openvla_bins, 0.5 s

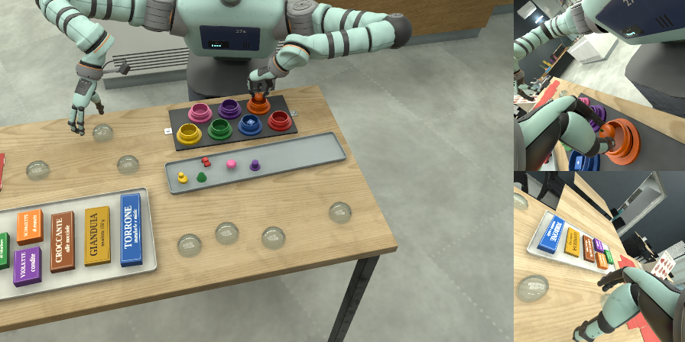R -428 -129 1267, -3 65 76, -44 67 -60, 71, tips 13 -3 105, 18 81 106, 4 81 105. L 5 -228 1466, -3 65 76, 99 10 -4, 11, tips 14 -22 104, 13 -55 105, 6 -37 57. Base. Camera 1822, 3 -65 -76

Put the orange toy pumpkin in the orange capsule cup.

128 128 128 128 128 128 226 128 128 128 128 128 128 128 128 128 127 134 132 128 128 128 0 128 128 128 128 128 128 128 128 128 128 128 128
